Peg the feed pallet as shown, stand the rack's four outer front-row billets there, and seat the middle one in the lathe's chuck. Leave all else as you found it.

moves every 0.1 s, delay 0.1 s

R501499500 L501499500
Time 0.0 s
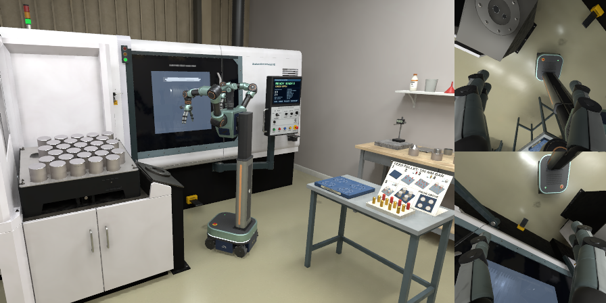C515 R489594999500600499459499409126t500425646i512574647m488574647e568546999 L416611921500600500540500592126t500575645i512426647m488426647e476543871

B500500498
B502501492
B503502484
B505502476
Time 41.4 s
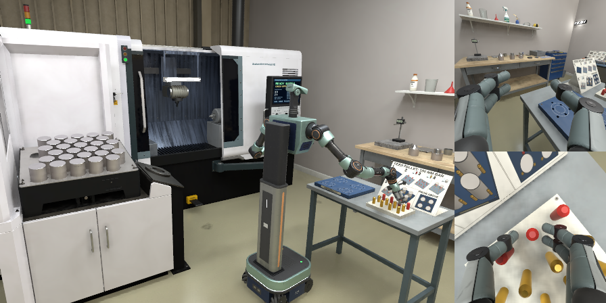C515 R810720751544590496493499400037t500472646i512527646m488527646e711656727 L693655925600500502502501400066t500542645i512459647m488459647e564671890

hold
R499499499
hold
Rt500504500i500496500m500496500
Rt500505500i500495500m500495500
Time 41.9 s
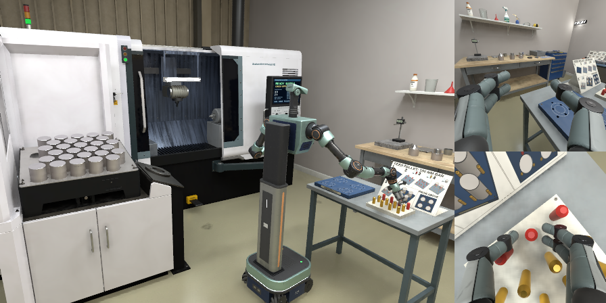C515 R810720750544590496493499400037t500472646i512527646m488527646e711656727 L694655925600500502502501400066t500542645i512459647m488459647e564671890

Rt500505500
Rt500505500i500495500m500495500
Rt500505500i500495500m500495500
Rt500505500i500495500m500495500
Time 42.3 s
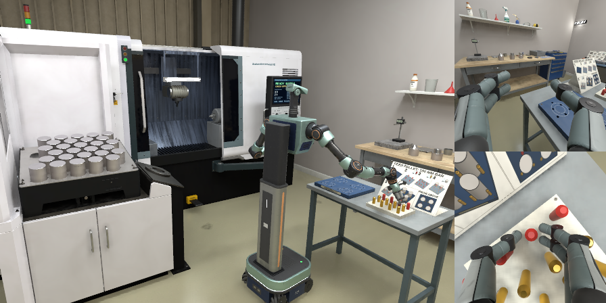C515 R810720750544590496493499400025t500479646i512521646m488521646e711656727 L694655925600500502502501400066t500542645i512459647m488459647e564671890

Rt500505500i500495500m500495500
Rt500505500i500495500m500495500
Rt500505500i500495500m500495500
Rt500501500i500495500m500495500
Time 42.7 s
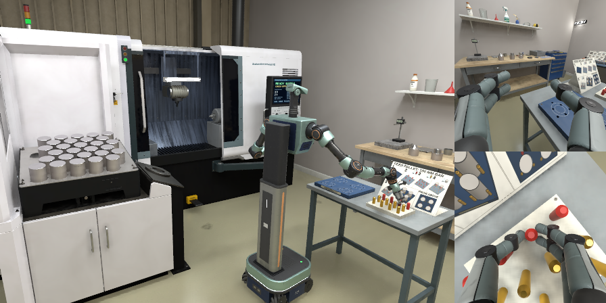C515 R810720750544590496493499400014t500484646i512516647m488515647e711656727 L694655925600500502502501400066t500542645i512459647m488459647e564671890

Rt500502499i500499499m500499499
Rt500506497i500497498m500497498
Rt500510496i500495498m500496498
Ri500494498m500494498
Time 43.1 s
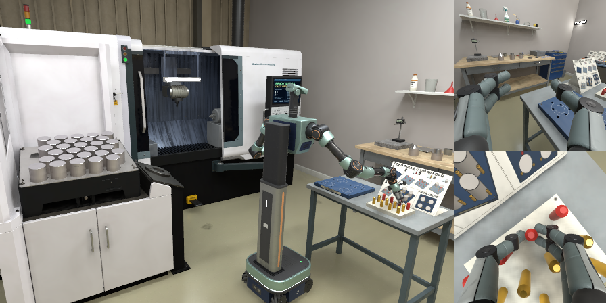C515 R810720750544590496493499400013t500485645i512515646m488514646e711656727 L694655925600500502502501400066t500542645i512459647m488459647e564671890

Ri500493498
hold
R499497500
R499490500
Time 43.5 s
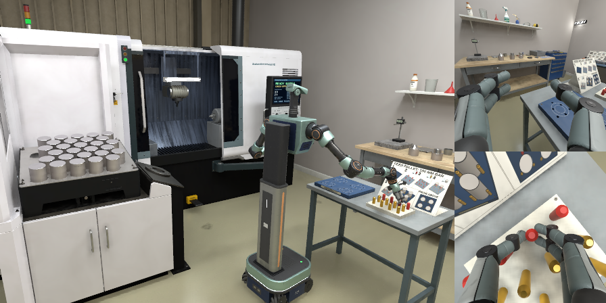C515 R810720750544590496493499400011t500486645i512515646m488514646e711656727 L694655925600500502502501400066t500542645i512459647m488459647e564671890

R500481500
R499468500
R498459503
R496454513
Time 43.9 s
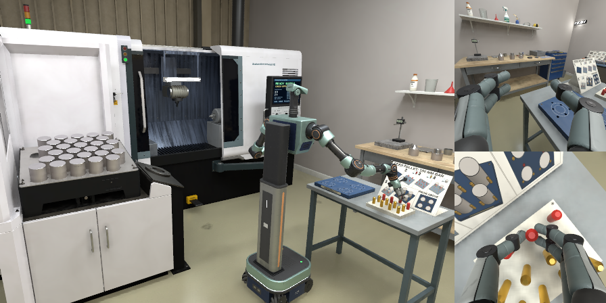C515 R810714750544590496493499400011t500486645i512515646m488514646e711653724 L694655925600500502502501400066t500542645i512459647m488459647e564671890

R493456527
R489471545500500501500
R486486561
R484496568501500502500
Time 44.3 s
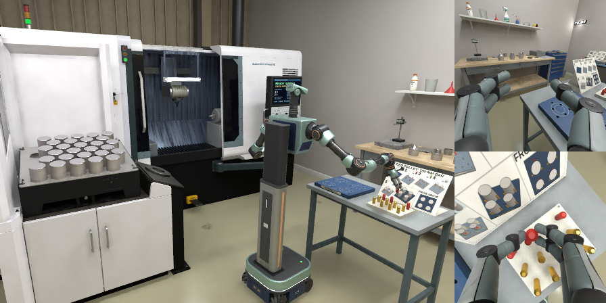C515 R807698764544590496493499400011t500486645i512515646m488514646e714651724 L693655925600500502502501400066t500542645i512459647m488459647e564671890

R484496567
R485497568500500502500
R486499566
R484498568500500501500
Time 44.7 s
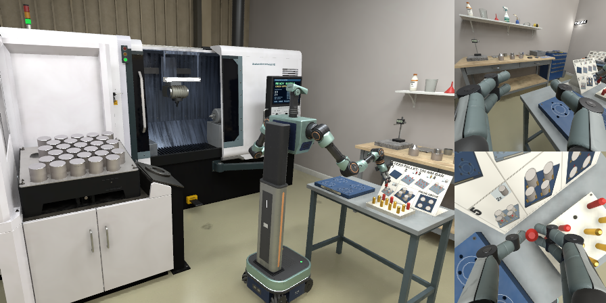C515 R802697792541591497493500400011t500486645i512515646m488514646e714663748 L694655925600500502502501400066t500542645i512459647m488459647e564671890

R482498567500500501500
R482498567
R483499567500500501500
R483499566501500501500
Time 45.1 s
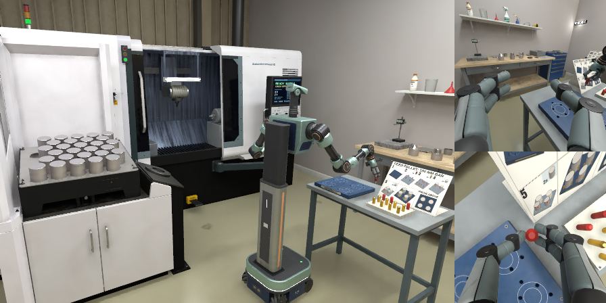C515 R795697819540592497493499400011t500486645i512515646m488514646e710666775 L693655925600500502502501400066t500542645i512459647m488459647e564671890

R484500565501500501500
R486507556500500501500
R489515545500500501500
R493526526
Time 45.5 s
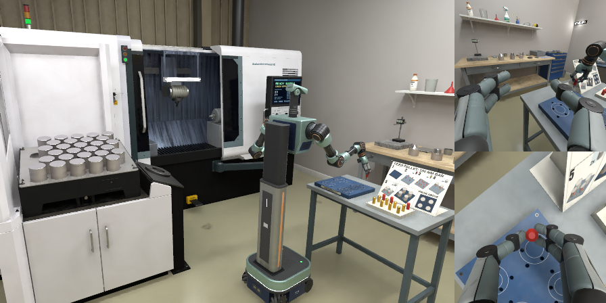C515 R789699844538592496493499400011t500486645i512515646m488514646e706661797 L693656925600500502502501400066t500542645i512459647m488459647e564671890

R497531509
R499528499
R500519498
R501508499
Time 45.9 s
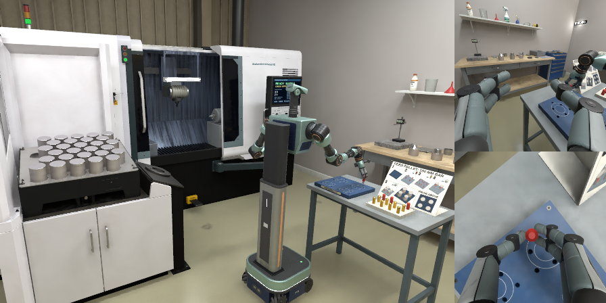C515 R788710849538592497493499400011t500486645i512515646m488514646e705660801 L693655925600500502502501400066t500542645i512459647m488459647e564671890

hold
hold
hold
R499499498
hold
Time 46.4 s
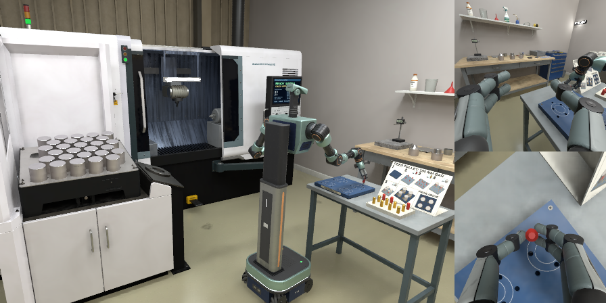C515 R789712849538592497493500400011t500486645i512515646m488514646e705660801 L693656925600500502502501400066t500542645i512459647m488459647e564671890

R500499498
R500499497
hold
hold
hold
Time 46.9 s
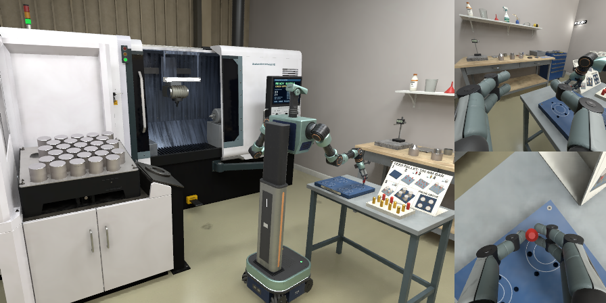C515 R789712849538592497493500400011t500486645i512515646m488514646e705660800 L693655925600500502502501400066t500542645i512459647m488459647e564671890

R499500500499500500500
R497501500497500499500
R497503501
R497504501498500499500
R498504500
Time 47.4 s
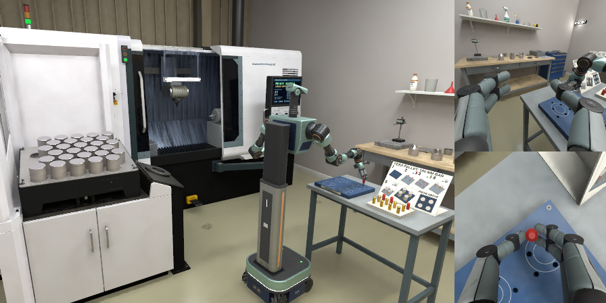C515 R788713849539592494493497400011t500486645i512515646m488514646e705660802 L693655925600500502502501400066t500542645i512459647m488459647e564671890

R498504499
R499505498
R499505499
R499505499
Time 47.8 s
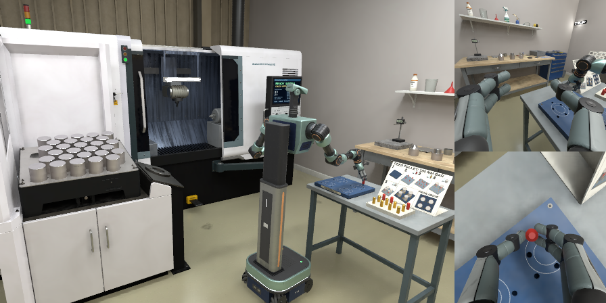C515 R788715849539592494493496400011t500486645i512515646m488514646e704660802 L693655925600500502502501400066t500542645i512459647m488459647e564671890

R499504499
R499504499
R499504499
R499504499
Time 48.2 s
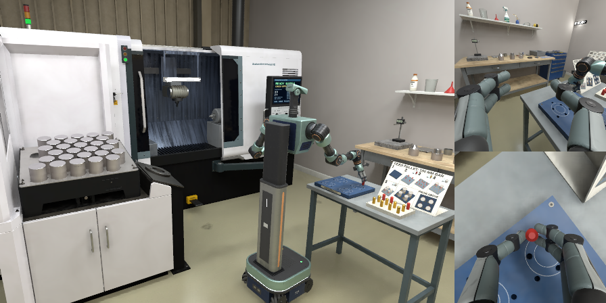C515 R788718849539592494493496400011t500486645i512515646m488514646e704659802 L693656925600500502502501400066t500542645i512459647m488459647e564671890

R499504499
R499502499
hold
hold
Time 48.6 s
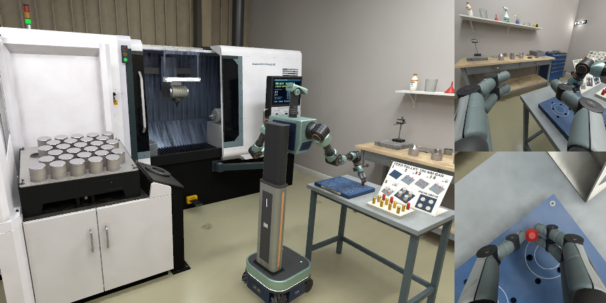C515 R788719849539592494493496400011t500486645i512515646m488514646e704659802 L693655925600500502502501400066t500542645i512459647m488459647e564671890

R499501499t500503499i500496499m500497499
Rt500499500i500499500m500499500
Rt500498500i500502500m500502500
Rt500497500i500503500m500503500
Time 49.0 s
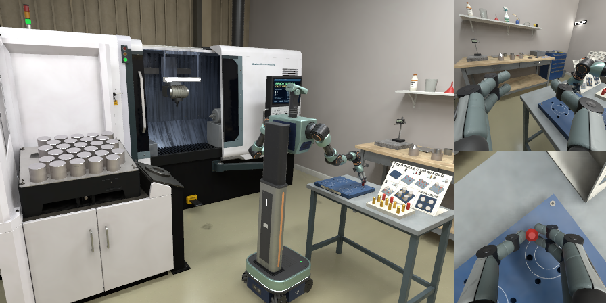C515 R788719849540592494493496400012t500485645i512515647m488514646e704659802 L693655925600500502502501400066t500542645i512459647m488459647e564671890

Rt500497500i500504500m500504500
Rt500492500i500508500m500508500
Rt500490500i500510500m500510500
Rt500491500
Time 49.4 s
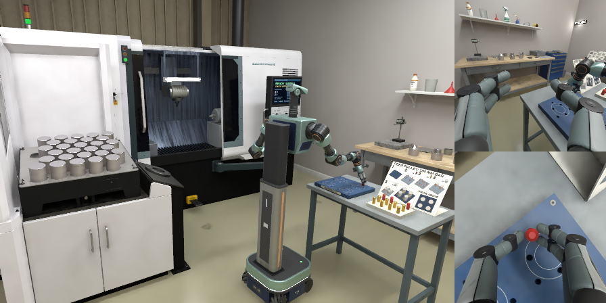C515 R788720849539592493493496400021t500481645i512519647m488518646e704659802 L693656925600500502502501400066t500542645i512459647m488459647e564671890

hold
Rm500503500
hold
hold
R500491499
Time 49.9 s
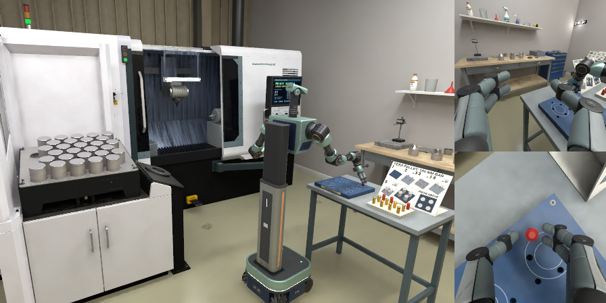C515 R787720849539592494493496400038t500472645i512527647m488527646e704659802 L693655925600500502502501400066t500542645i512459647m488459647e564671890

R500478499
R501468492
R504465480
R509473462
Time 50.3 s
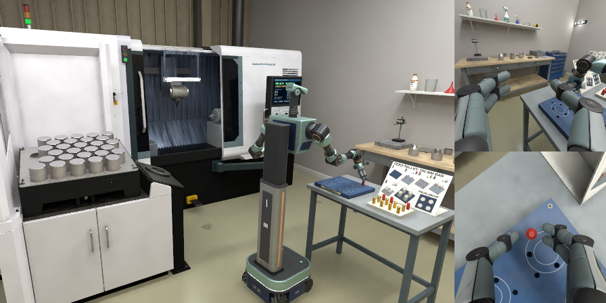C515 R788713849540592494493496400038t500472645i512527647m488527646e704660802 L693656925600500502502501400066t500542645i512459647m488459647e564671890

R514486444
R517497433501500499500
R519500429
R518501430
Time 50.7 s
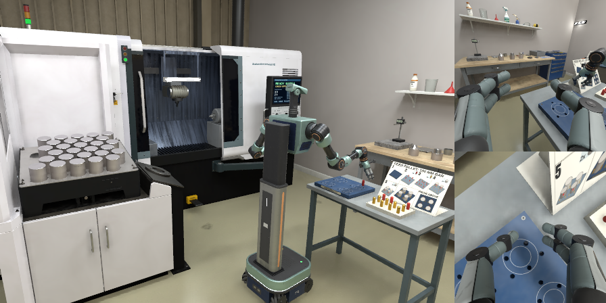C515 R793706828540591494493497400038t500472645i512527647m488527646e706666787 L693656925600500501501501400066t500542645i512459647m488459647e564671890

R519500431500500499500
R518499431
R518498431501501499500
R517498432
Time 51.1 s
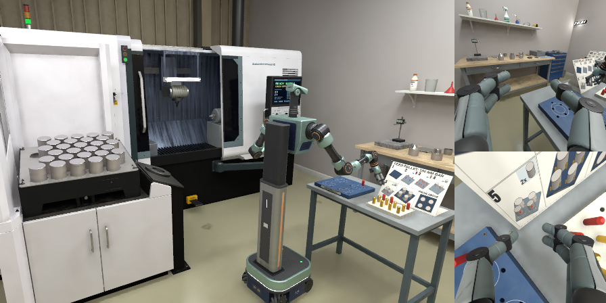C515 R801706800541591495493497400038t500472645i512527647m488527646e711667762 L693655925600500501501501400066t500542645i512459647m488459647e564671890

R517498432501500499500
R518499431
R518500429500500499500
R517500431500500499500
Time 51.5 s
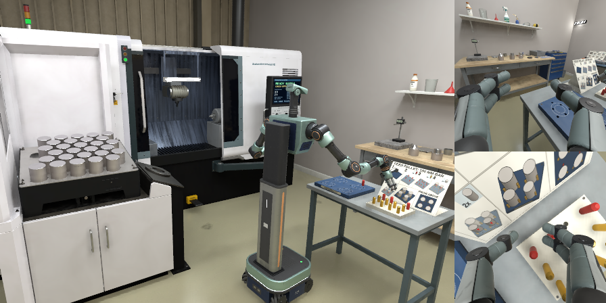C515 R808706772542591496493499400038t500472645i512527647m488527646e714659739 L693655925600500501501501400066t500542645i512459647m488459647e564671890

R517498431500500499500
R515502439501500499500
R512512454
R507523470500500499500
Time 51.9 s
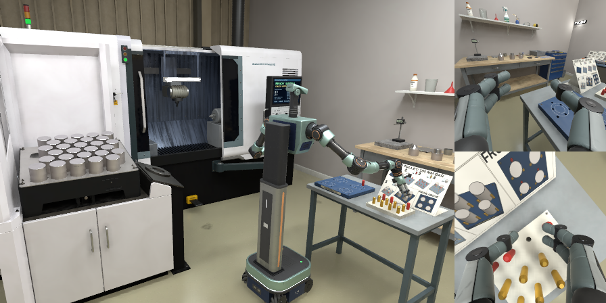C515 R816706745543590496493499400038t500472645i512527647m488527646e715648724 L693655925600500501501501400066t500542645i512459647m488459647e564671890

R504528486
R500527497
R499523501
R498514500
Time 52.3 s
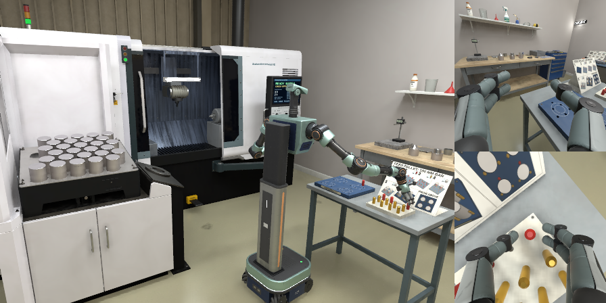C515 R818717737544590497493500400038t500472645i512527647m488527646e716650727 L694655925600500502502501400066t500542645i512459647m488459647e564671890

R498506500
hold
hold
hold
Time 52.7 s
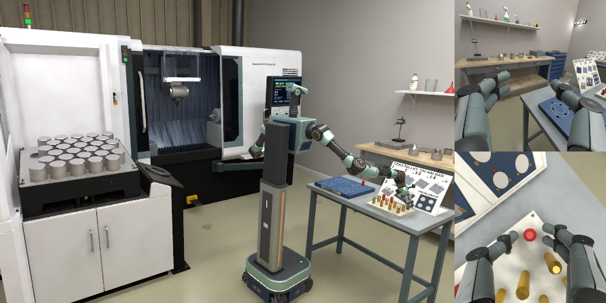C515 R818721737544590496493500400038t500472645i512527647m488527646e716652729 L694655925600500502502501400066t500542645i512459647m488459647e564671890

hold
hold
R499498501
hold
R499498501
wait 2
Rt500505500i500495500m500496500
hold
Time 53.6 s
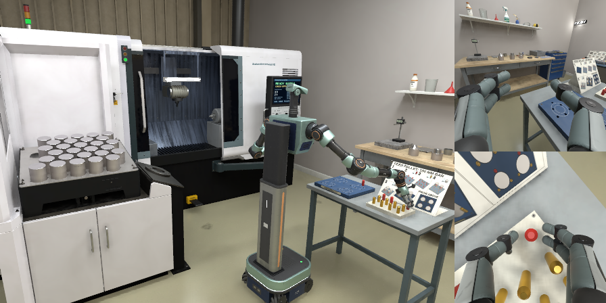C515 R818721738544590496493499400038t500472645i512527647m488527646e716652729 L694655925600500502502501400066t500542645i512459647m488459647e564671890

Ri500495500m500496500
Rt500505500i500495500m500496500
Rt500505500i500495500m500496500
Ri500495500m500496500
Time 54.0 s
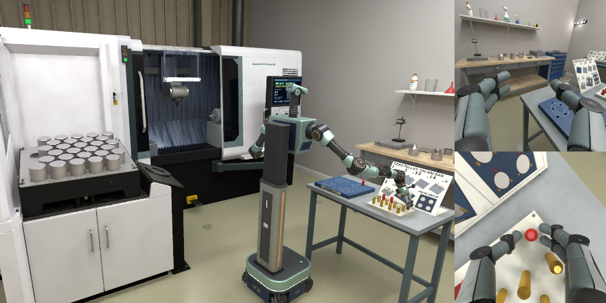C515 R818721738544590496493499400026t500478645i512521647m488522646e716652729 L694655925600500502502501400066t500542645i512459647m488459647e564671890

Rt500505500i500495500m500496500
Rt500504500i500495500m500496500
Rt500504500i500495500m500496500
Rt500505500i500494500m500496500
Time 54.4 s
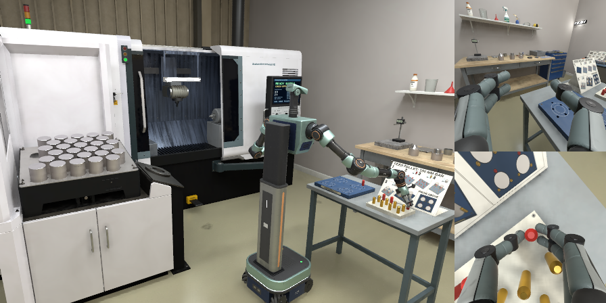C515 R818721738544590496493499400016t500483645i512516647m488518646e716652729 L694655925600500502502501400066t500542645i512459647m488459647e564671890

Rt500499500i500499499m500496500
Rt500499500i500500499m500496500
Rm500495500
Rt500505498i500496499m500500499
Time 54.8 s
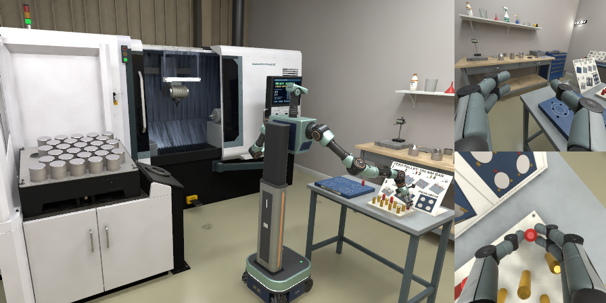C515 R818721738544590496493499400014t500483646i512515647m488515647e716652729 L694655925600500502502501400066t500542645i512459647m488459647e564671890

Rt500509497i500493498m500498499
Rt500508498i500494499m500499499
R498494500t500507498m500497499
R498485500i500494498m500496499
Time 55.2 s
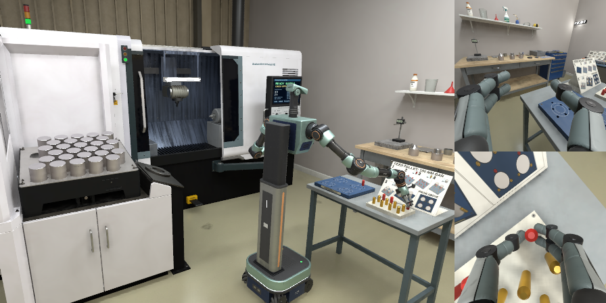C515 R818721738544590496493499400012t500485645i512514647m488515646e716652729 L694655925600500502502501400066t500542645i512459647m488459647e564671890

R499473500i500493498
R500460500
R496453507500499500500t500507497i500492497m500495498
R486455521500495500500t500508497
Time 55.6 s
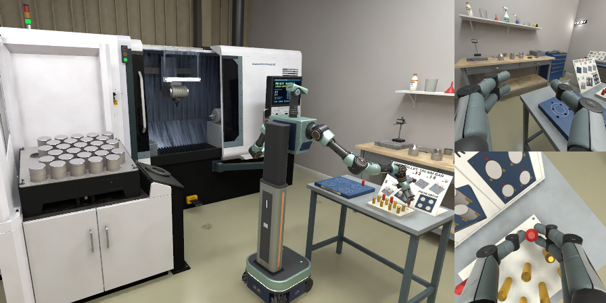C515 R818709738544590496493499400012t500485645i512514647m488514646e716648724 L694655925600500501502501400066t500542645i512459647m488459647e564671890

R473466537500492501500i500491497
R463482550500489502500i500492497
R458494557500487502500
R457498560500486502500
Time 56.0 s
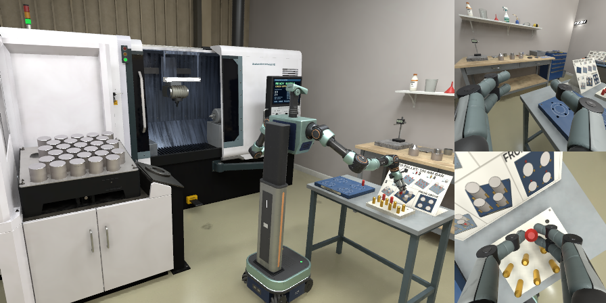C515 R807698754543590501505499400011t500485645i512514647m488514646e713643716 L693655925600500502502501400066t500542645i512459647m488459647e564671890

R457498560500487501500
R456498561500487501500
R454498562500487502500
R455497560500486502500
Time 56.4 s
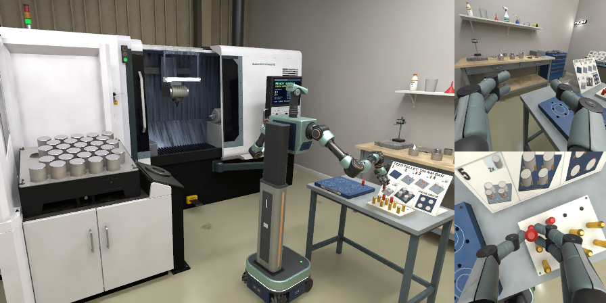C515 R790698779541591508524498403011t500485645i512514647m488514646e709652720 L694655925600500502502501400066t500542645i512459647m488459647e564671890

R457497557500487502500
R457497558500487501500
R459497557500487501500
R459498558500486502500
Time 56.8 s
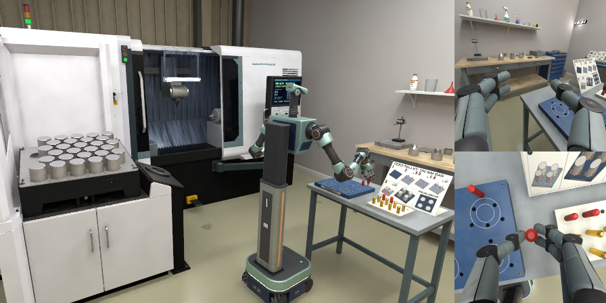C515 R773697803537592515541499409011t500485645i512514647m488514646e701668738 L694655925600500502502501400066t500542645i512459647m488459647e564671890

R461500554500487502500
R463506550500489501500
R471516538500492501500
R484528519500495501500
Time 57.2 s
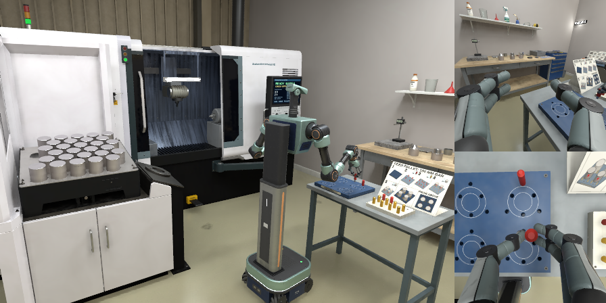C515 R757698825532592521556499417011t500485645i512514647m488514646e686679765 L693656925600500502502501400066t500542645i512459647m488459647e564671890

R494533505
R499528499
R500516498
hold
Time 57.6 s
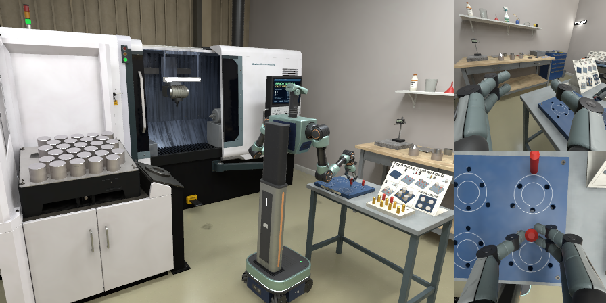C515 R755710828531593522559500419011t500485645i512514647m488514646e678681770 L693655925600500502502501400066t500542645i512459647m488459647e564671890

R499501499
R499499499
hold
hold
hold
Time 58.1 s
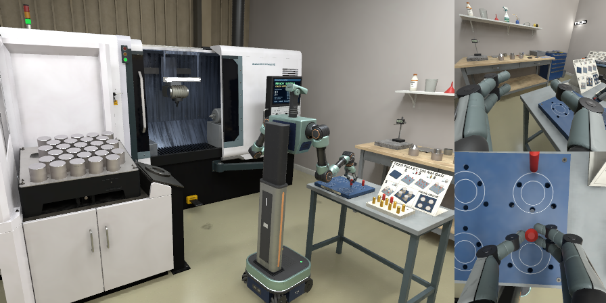C515 R755711828531593522559500419011t500485645i512514647m488514646e678681769 L693656925600500502502501400066t500542645i512459647m488459647e564671890

R500499498
Ri500491496
hold
hold
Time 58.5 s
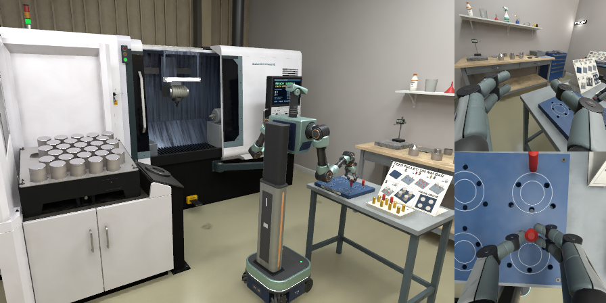C515 R755711827531593522559500419011t500485645i512513647m488514646e678681769 L693655925600500502502501400066t500542645i512459647m488459647e564671890

R499500499500500499500
R500503500
R500505500500500498500
R500505500500500498500
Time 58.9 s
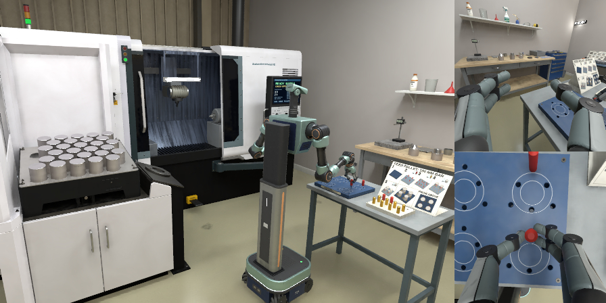C515 R755712828531592522559499419011t500485645i512513646m488514646e677681769 L693655925600500502502501400066t500542645i512459647m488459647e564671890

R500505500500500498500
R500505500
R500505499500500499500
R499505499
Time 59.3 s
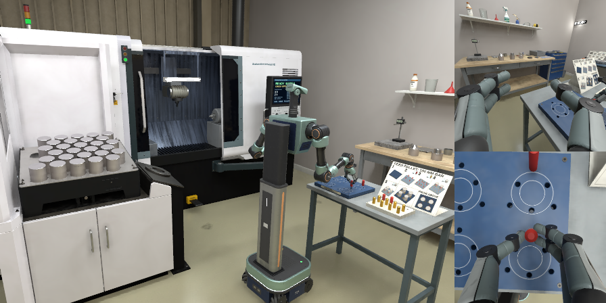C515 R755715828534592522559498419011t500485645i512513646m488514646e676682769 L693655925600500502502501400066t500542645i512459647m488459647e564671890

R499505499
R500499499
R500498498
hold
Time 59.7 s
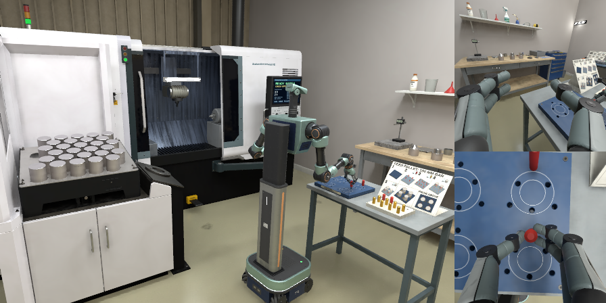C515 R755715828534591522559497419011t500485645i512513646m488513646e675682769 L693655925600500502502501400066t500542645i512459647m488459647e564671890

hold
hold
hold
R499496499
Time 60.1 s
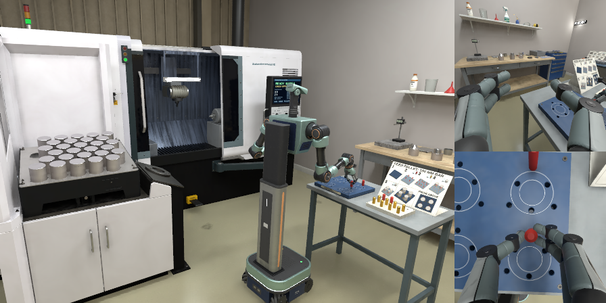C515 R755715828534592522559497419011t500485645i512513646m488513646e675682769 L693655925600500502502501400066t500542645i512459647m488459647e564671890

R500494499
hold
R500497499
hold
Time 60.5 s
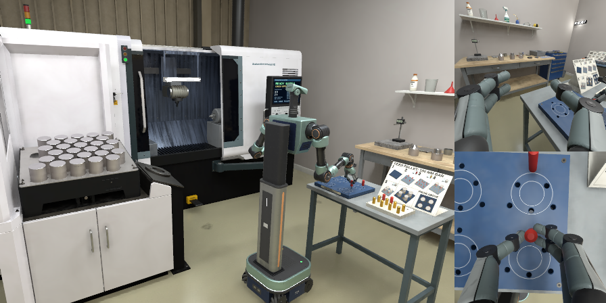C515 R756714828534591522559497419011t500485645i512513646m488513646e675682769 L693656925600500502502501400066t500542645i512459647m488459647e564671890

hold
R499499499
hold
R499499500
hold
R499499500
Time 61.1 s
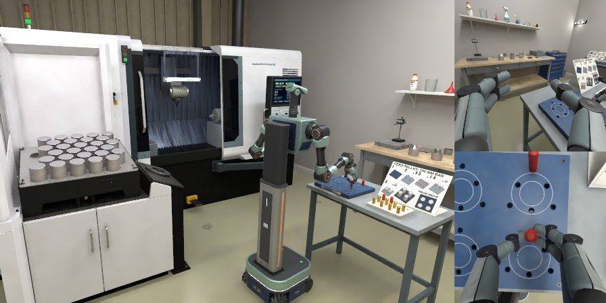C515 R755714828534591522559497419011t500485645i512513646m488513646e675682769 L693655925600500502502501400066t500542645i512459647m488459647e564671890

hold
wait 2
R499500499500500501500
R499500498500500503500
R499501498501500504500
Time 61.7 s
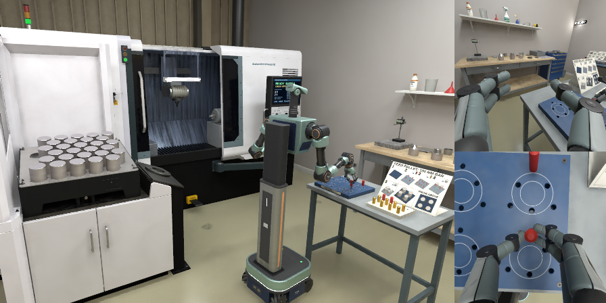C515 R755714828534592522559498419011t500485645i512513646m488513646e675682769 L693655925600500502502501400066t500542645i512459647m488459647e564671890

R500502499501500503500
R500503499
R500504499500500501500
R499505499
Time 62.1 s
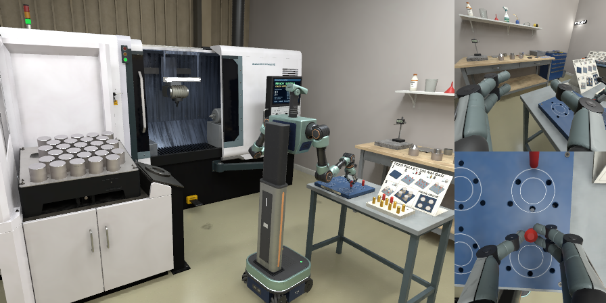C515 R755715828530593522559500419011t500485645i512513646m488513646e678681768 L693655925600500502502501400066t500542645i512459647m488459647e564671890

R499505499
R499504499
R500504499
R500504499
